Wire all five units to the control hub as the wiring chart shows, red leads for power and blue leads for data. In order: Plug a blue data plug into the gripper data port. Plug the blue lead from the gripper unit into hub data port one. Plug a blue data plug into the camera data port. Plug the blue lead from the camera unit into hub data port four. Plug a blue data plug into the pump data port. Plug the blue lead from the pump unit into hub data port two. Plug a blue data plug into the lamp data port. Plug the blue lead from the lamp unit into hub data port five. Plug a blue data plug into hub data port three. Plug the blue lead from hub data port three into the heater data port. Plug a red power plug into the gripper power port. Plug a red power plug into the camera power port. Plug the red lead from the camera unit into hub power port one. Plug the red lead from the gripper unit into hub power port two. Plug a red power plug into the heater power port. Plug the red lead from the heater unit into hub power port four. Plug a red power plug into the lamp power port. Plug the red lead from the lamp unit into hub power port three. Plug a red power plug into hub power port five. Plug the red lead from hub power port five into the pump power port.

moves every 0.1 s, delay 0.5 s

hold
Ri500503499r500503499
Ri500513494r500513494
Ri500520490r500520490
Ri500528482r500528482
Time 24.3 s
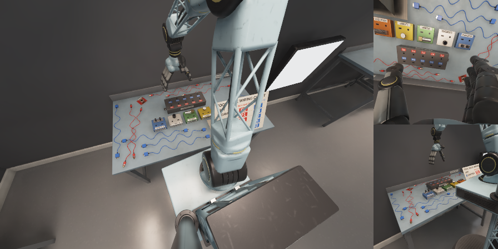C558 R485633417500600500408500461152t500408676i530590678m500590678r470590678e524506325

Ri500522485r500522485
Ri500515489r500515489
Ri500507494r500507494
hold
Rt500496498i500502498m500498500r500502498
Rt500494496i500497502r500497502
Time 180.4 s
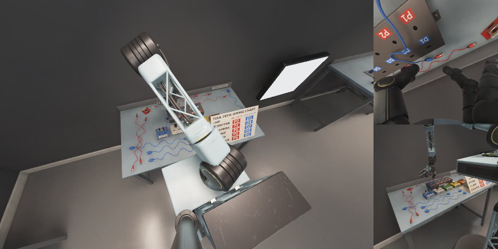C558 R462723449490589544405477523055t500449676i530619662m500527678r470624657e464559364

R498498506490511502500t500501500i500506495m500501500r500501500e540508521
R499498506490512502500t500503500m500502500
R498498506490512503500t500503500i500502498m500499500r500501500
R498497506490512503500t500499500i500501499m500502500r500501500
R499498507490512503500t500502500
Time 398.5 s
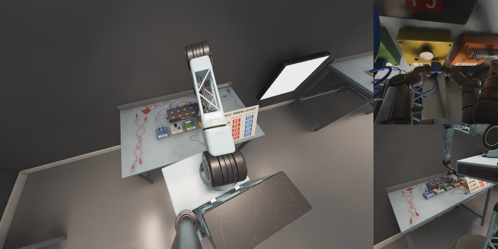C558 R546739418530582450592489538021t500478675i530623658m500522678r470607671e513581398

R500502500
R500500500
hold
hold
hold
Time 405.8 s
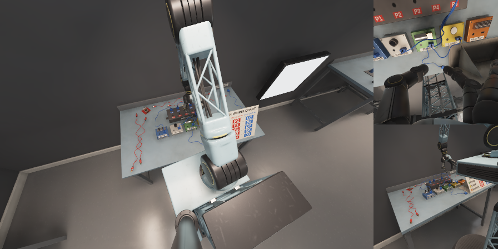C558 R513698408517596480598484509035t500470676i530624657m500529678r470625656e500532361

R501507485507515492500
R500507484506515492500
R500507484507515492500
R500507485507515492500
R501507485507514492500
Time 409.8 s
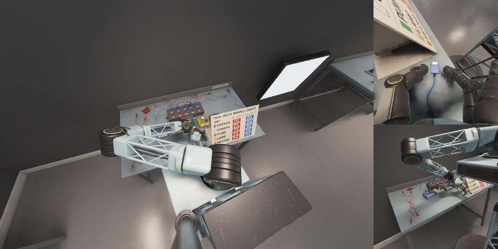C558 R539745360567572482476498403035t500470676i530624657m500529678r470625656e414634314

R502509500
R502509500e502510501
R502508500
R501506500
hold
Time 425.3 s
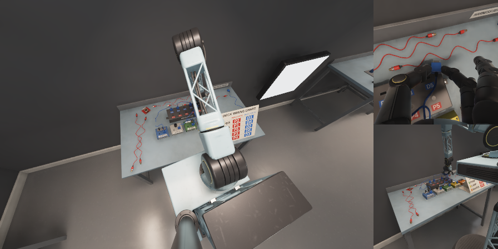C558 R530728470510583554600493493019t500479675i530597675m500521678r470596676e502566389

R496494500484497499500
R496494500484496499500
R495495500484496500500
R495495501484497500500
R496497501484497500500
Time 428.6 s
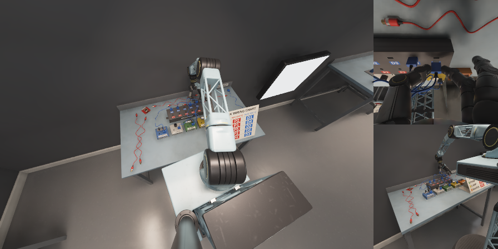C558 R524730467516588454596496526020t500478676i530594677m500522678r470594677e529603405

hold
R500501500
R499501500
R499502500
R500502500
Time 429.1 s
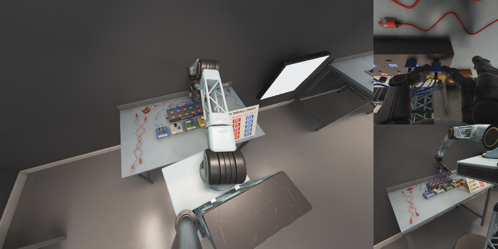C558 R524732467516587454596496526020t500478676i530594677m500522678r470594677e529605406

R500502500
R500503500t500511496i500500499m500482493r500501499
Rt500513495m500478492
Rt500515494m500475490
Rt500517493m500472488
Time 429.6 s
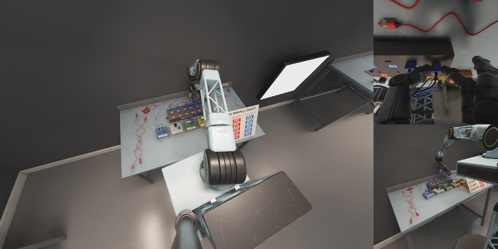C558 R524733467516587454596496526020t500478676i530594677m500522678r470594677e529606406

Rt500519492m500470486
Rt500521491m500467484
R500502500
Rt500523490m500463482
R500503499t500524489m500462481
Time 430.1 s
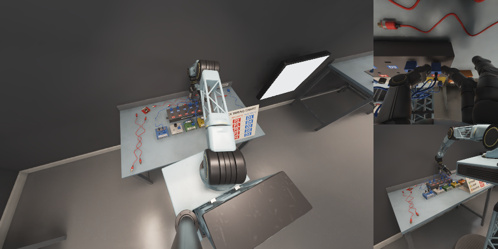C558 R524734468516587454596496526020t500478676i530594676m500522678r470594676e529607406

R500504499
hold
R500504500
R500505500
R501506499
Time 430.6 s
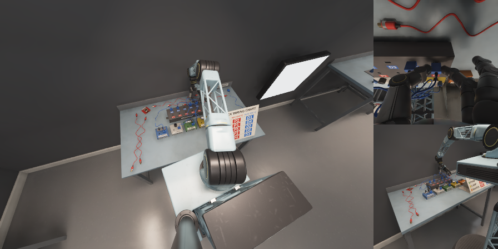C558 R524734468516587454596496526019t500479675i530594676m500521678r470595676e529607406

hold
R501507498499500500500
hold
R500508499
R500508499
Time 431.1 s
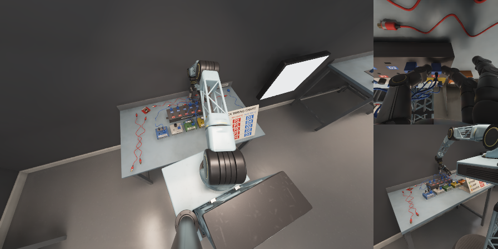C558 R524734468516588454596496526019t500479675i530594676m500522678r470595676e528607406

R501509498
hold
R500509498
R500508499
hold
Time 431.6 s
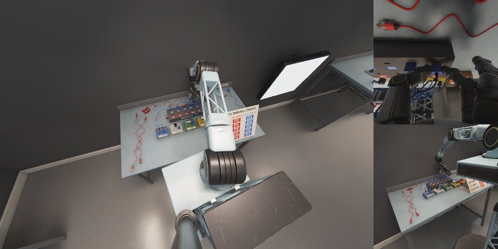C558 R524735468516587454596496527019t500480675i530594676m500522678r470595676e528609406

R501509499
R501510499
hold
hold
R500509499t500512496m500480493
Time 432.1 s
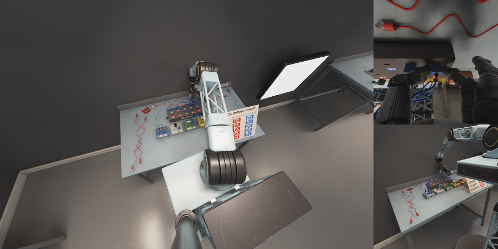C558 R524736468516587454596496526019t500480675i530594676m500522678r470595676e528609407

R500508499t500500501m500499500
Rt500499500m500500501
Rm500499500
Rt500499500m500499500
R501503499501500500500t500498500i500502499m500499499r500502499
R500496501502500500500t500493501i500504498m500503499r500504498
R500486504504500501500t500490501i500517491m500505499r500515492
R499476508507500502500t500491501i500520489r500520488
R499470510511500503500t500496501i500517490m500502500r500519488
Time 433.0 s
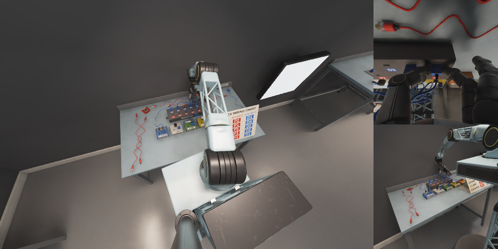C558 R524736468516587454596496527023t500479675i530594676m500524679r470595676e528610406

R499469512513500504500i500515489r500515489e513450490
R501470514515500505500i500510492
R508475515516500506500i500508494r500507495
R514481516516500506500
R522487517516500505500
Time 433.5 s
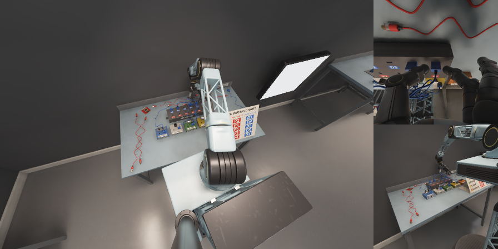C558 R524731469515590459596497527034t500471675i530608669m500528678r470607670e529601405

R527492516515500505500
R519496510510500503500
Ri500500499
R499501500
Ri500501499
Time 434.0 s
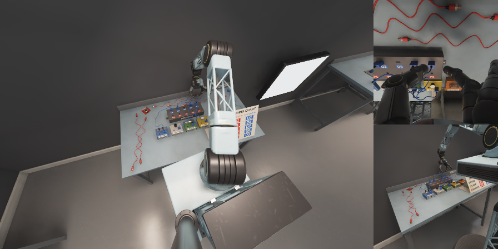C558 R526719478506599484597498526036t500470676i530624657m500529678r470624657e537579399

Ri500505496
Ri500505496
R506499504503500501500i500503497
R519497512509500503500
R530495517514500505500
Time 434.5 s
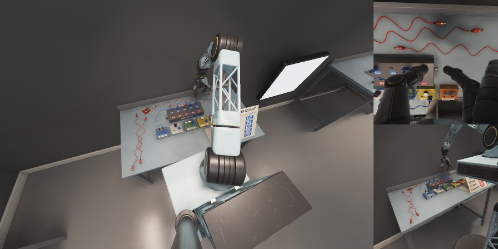C558 R534717482502600499597498526036t500470676i530622660m500529678r470624657e544572396

R534494518516500506500i500503497e539491488
R534498518516500506500
R538503519515500505500
R541507519515500505500
R543511517514500505500
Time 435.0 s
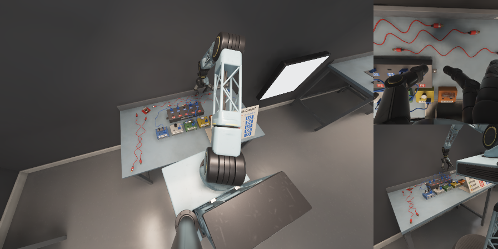C558 R536716484501600502597498526036t500470676i530624658m500528678r470624657e547571395

R545513516514500505500
R545513517514500504500
R545514517513501504500
R545513517513500505500
R545513517514500505500
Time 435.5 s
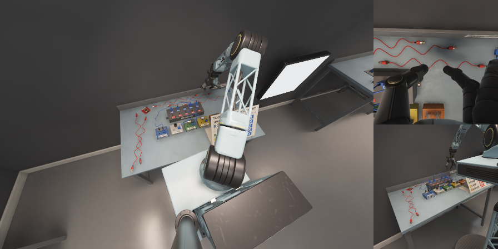C558 R556715495492595531597500526036t500470676i530622659m500528678r470624657e567570390

R545514516514500505500
R543514516514500505500
R543513516514500505500
R542513515513501504500
R540513514512501504500e534565473
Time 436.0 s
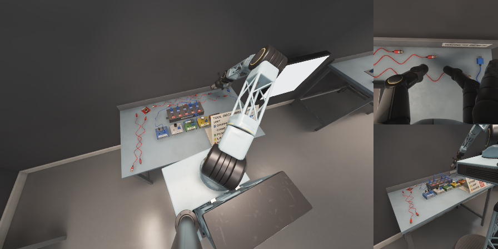C558 R579722505485585551596501527036t500470676i530623659m500528678r470624657e595584384

R537514515512500504500e524567476
R535522515511500504500e512568483
R531529515509501503500
R525534515508501503500e488565498
R524532515507501502500
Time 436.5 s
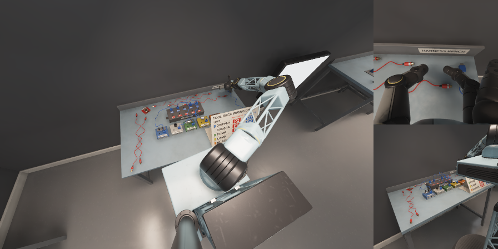C558 R601728514479570569596502527036t500470676i530623659m500528678r470624657e620613372

R520529512506501501500
R514524508504501501500
R507518503502501501500
hold
R501502502499500500500
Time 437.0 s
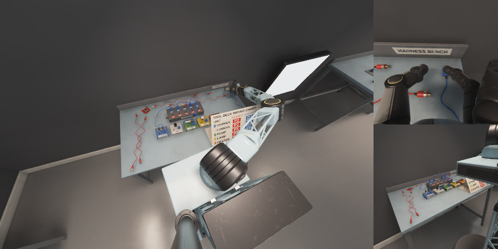C558 R616738521476558578596503528036t500470676i530623659m500528678r470624657e623645366

hold
hold
hold
R502504498
R500498502
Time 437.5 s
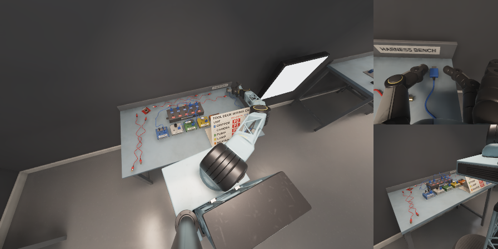C558 R626745527476551582596502527036t500470676i530623659m500528678r470624657e616660370

R499495504
R498493505
R499493503
R498496501
R498500501
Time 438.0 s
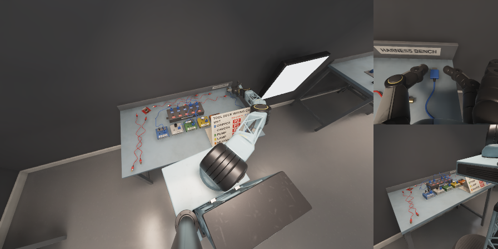C558 R626744527475552582596502528036t500470676i530623659m500528678r470624657e616659370

hold
hold
hold
Re500495502
Re499491504
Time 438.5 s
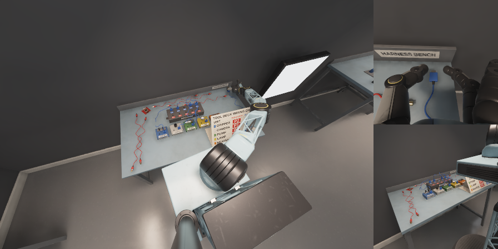C558 R625742529475552582596502528036t500470676i530623659m500528678r470624657e616656371

R500499500e498490505
Re497491505
Re496492505
Re496492506
Re496492506
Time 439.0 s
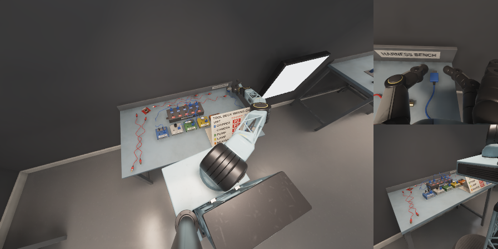C558 R625742529475552582596502528036t500470676i530623659m500528678r470624657e615656371

Re496492505
Re496492506
Re495492506
Re495492506
Re494492506
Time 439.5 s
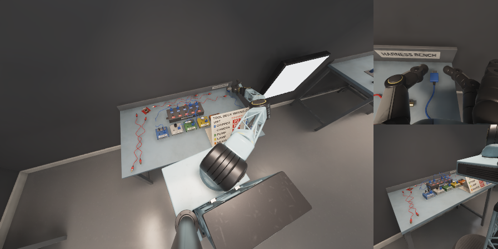C558 R625742529475552582596502528036t500470676i530623659m500528678r470624657e614651374

Re494493506
Re493493507
Re493493507
Re492493507
Re492494507
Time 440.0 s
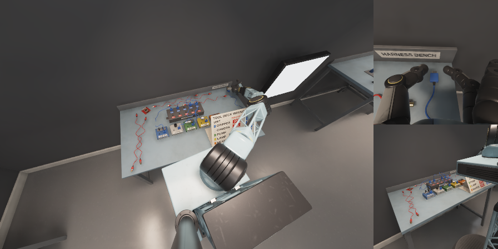C558 R625742529475552582596502528036t500470676i530623659m500528678r470624657e611647377

Re492494507
Re491494508
Re490494508
Re490495508
Re489496508
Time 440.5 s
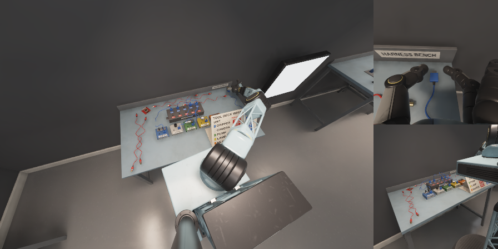C558 R625742529475552582596502528036t500470676i530623659m500528678r470624657e608644381

Re489496507
Re488497508
hold
hold
hold
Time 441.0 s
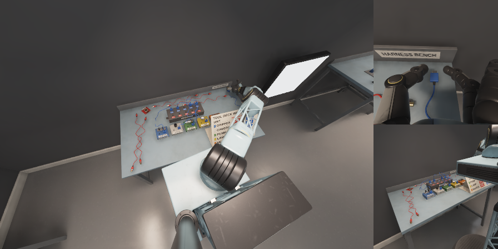C558 R625742529475552582596502528036t500470676i530623659m500528678r470624657e603640385

hold
hold
R500504499
R500508498
R500513497e496511500
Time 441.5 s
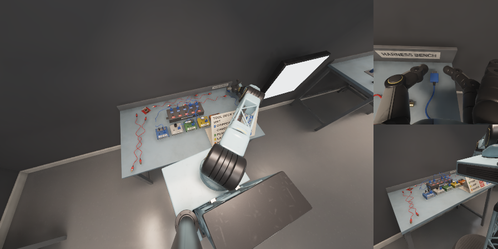C558 R625742529475552582596502528036t500470676i530623659m500528678r470624657e599640387

R500514498500501500500
R499515497
R499516497
R501513498501501500500
R500510498
R500505499
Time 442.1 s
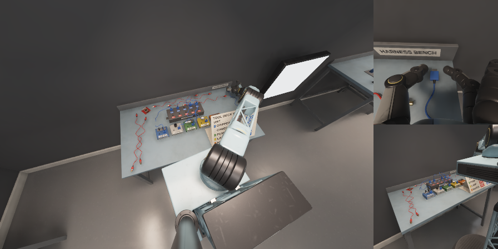C558 R625744528475552582596502528036t500470676i530623659m500528678r470624657e598642387

R500501500
hold
hold
R500500500
R500501500
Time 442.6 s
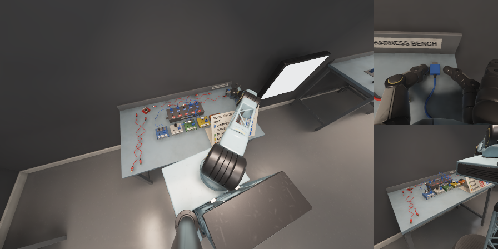C558 R625752527476552582596502526036t500470676i530623659m500528678r470624657e598649386

R500502500
R500502500
R500502499
R499502499
R499503500
R500500500
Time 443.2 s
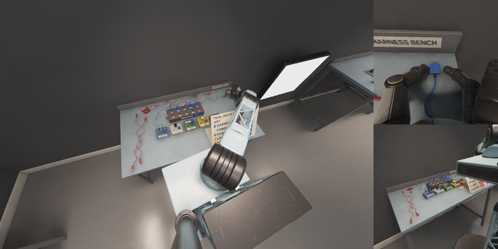C558 R625753527477552582596502526036t500470676i530623659m500528678r470624657e597650386

hold
hold
hold
hold
hold
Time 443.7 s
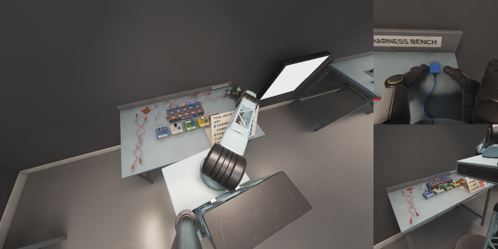C558 R625753527477551582596502526035t500470676i530623659m500528678r470624657e597651386

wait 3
Rt500504500i500502498m500497500
Rt500505500m500496500
Rt500505500m500496500
Rt500506500m500496500
Rt500506500m500496500
Rt500506500m500496500
R500500500t500501499m500499500
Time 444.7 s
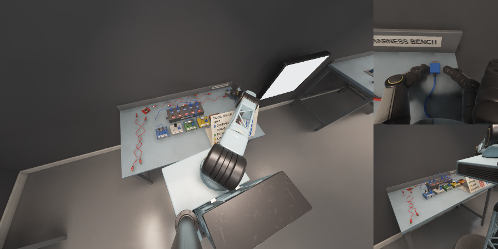C558 R625753527476552582596502526033t500471676i530622659m500527678r470624657e597651386

Rt500504498i500502498m500495498
Rt500506497i500499501m500489496r500496504
Ri500494505m500491497r500493506
Rt500503499i500493505m500495499r500492507
Rt500503499r500493506
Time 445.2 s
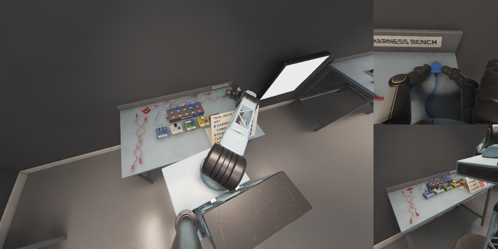C558 R625753527476552582596502526023t500477677i530622660m500523678r470624657e597651386

Ri500497502
Ri500494504
R500496500t500504499i500493505m500493498r500499501
R499489500r500498501
R499480500i500495503
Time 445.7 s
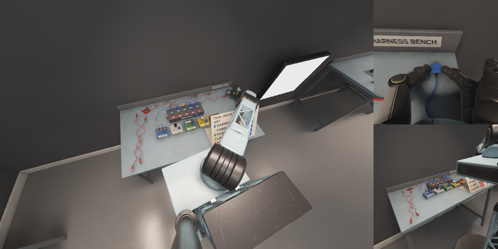C558 R625753527476552582596502526022t500477676i530617664m500522678r470617663e597651386

R499471501r500498501
R499466502t500505499m500492498
R498463502i500497501r500503498
R497462502i500496502m500493498
R496461503i500496502m500492497
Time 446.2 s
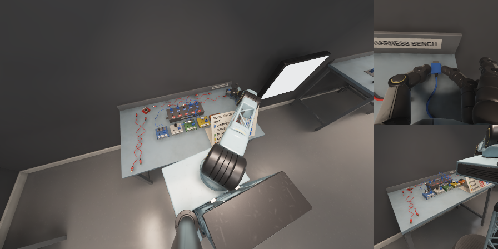C558 R625752527477552582596502526022t500477676i530608670m500522678r470613667e598648386

R494461503499499500500t500506498i500495503m500491497r500503498
R493461503498499500500t500505498i500495502m500492497r500501499
R492462504t500506498m500491497e491464503
R492462504499500500500t500507497i500497501m500489496
R491463504499500500500t500506498i500498501m500491497
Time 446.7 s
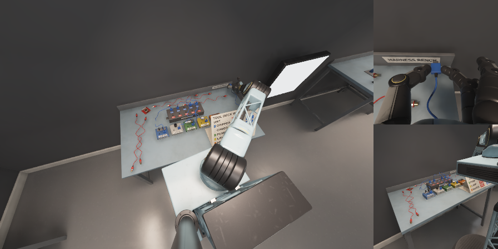C558 R624732528477551583597502526022t500477676i530602673m500522678r470607671e601628387

R492463503498500500500t500505499m500493498
R492462504t500504499i500501500
R492462504498500499500t500505499i500502499r500506496
R491463503
R490462503t500505498i500502499
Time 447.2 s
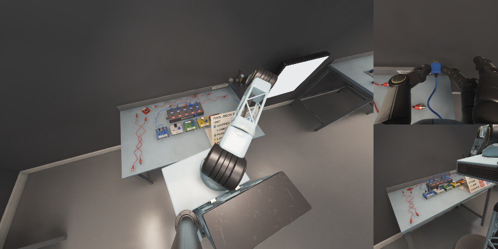C558 R620713530477553582597502526021t500477676i530596675m500522678r470604673e599609388

R489464501498499500500i500501500e483472499
R487464500498499499500i500501499
R484464500498500499500m500492497
R484463498497500499500t500504499m500493498
R483464497t500505498m500491497
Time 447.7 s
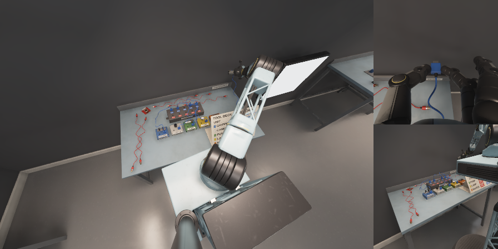C558 R616693532478555580597502526022t500477676i530597675m500522678r470605672e594592387

R483465498497500499500t500507498i500499501m500490497r500503498
R484466498497500499500t500506498i500497502m500492497
R486468498t500505499i500498501
R489473498498500500500t500504499i500499500m500493498
R491479498498500500500i500501499r500503498
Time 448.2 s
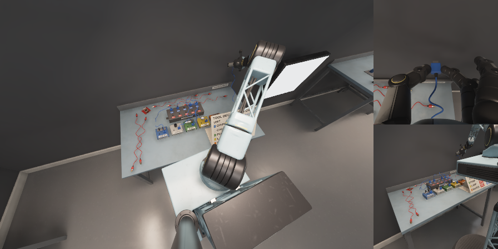C558 R608673532478558578597502526022t500477676i530598674m500522678r470606672e585576386

R493487499t500505498i500502499r500504497
R496494500i500503499
hold
Rt500504499i500502499
R500500499
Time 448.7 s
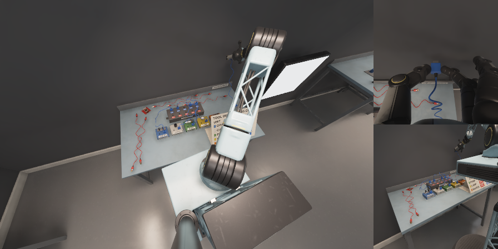C558 R602658531479561577597502525022t500477676i530596676m500522678r470606672e576562383

hold
hold
hold
hold
hold
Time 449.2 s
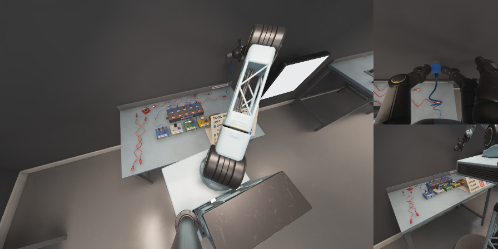C558 R600655530479562576597502526022t500477676i530599674m500522678r470606672e574560383

R494500497499500499500t500506498m500491497r500505496
R486502494497500499500t500507498i500498501m500489496r500504497
R477502490495500498500t500508497i500497502m500487495
R472503487494500498500i500496502m500489496r500504498e474486499
R469503486494500498500m500488496
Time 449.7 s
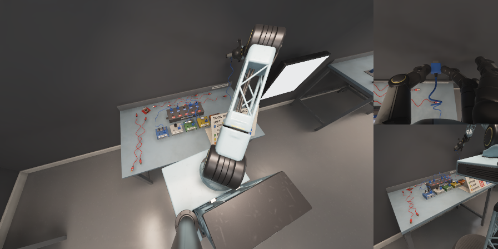C558 R600655530479562576597502526022t500477676i530600674m500522678r470605672e574560382

R466504485493500498500m500489496r500503498
R465503484493500498500t500509497i500499501m500486495
R465504484492500497500t500511496m500484494r500499501
R466504484492500497500t500512496m500481493
R466504485492500497500t500514495i500499500m500479492r500499500
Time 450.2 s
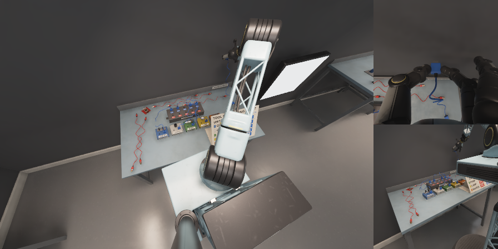C558 R590656525480567571597502526021t500477676i530597675m500522677r470606672e567555382

R467506485492500498500t500516494m500476490
R468509485492500498500m500475490r500502499
R470512484491500497500
R471514482490500496500
R471516481489500496500e461504503
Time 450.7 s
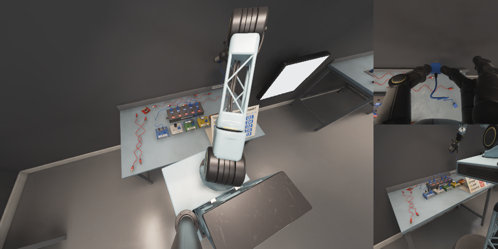C558 R572658517483576562597501525020t500478676i530595676m500521677r470607671e552547380

R471517482489500497500
R472518483490500497500
R473518482490500496500
R473518481489500496500
R472518482489500497500
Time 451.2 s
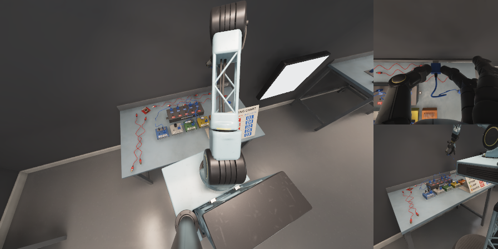C558 R556665508487586550597500525020t500478676i530595676m500521677r470606672e535545380

R472518483490500497500
R473518482490500496500
R472517482489499496500
R471517483489500497500e470517503
R472518483490500497500
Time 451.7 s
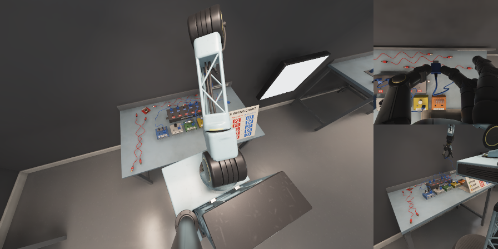C558 R542673499492593535597499525020t500478676i530595676m500521677r470606672e517548381

R473518482490500497500
R475520481489500496500t500514495i500499500m500479491
R477523482488500496500t500515494m500477490
R477524482488500496500t500516494m500475490
R478524482488500497500i500501500
